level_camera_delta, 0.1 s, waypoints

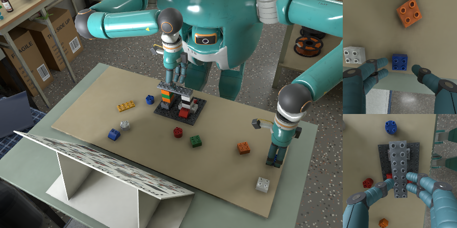R -37 654 723, 0 100 0, 45 0 89, 21, tips 0 -19 144, 12 20 146, -12 19 146. L 250 732 470, 0 100 0, 38 0 92, 43, tips 0 31 145, 12 -30 147, -12 -29 147. Base. Camera 784, -6 75 66, 100 8 0

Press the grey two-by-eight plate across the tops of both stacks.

R500500501501499499492t500503500i500495500m500495500 L500500500500500500501t500499500i500501500m500500500 B501500500
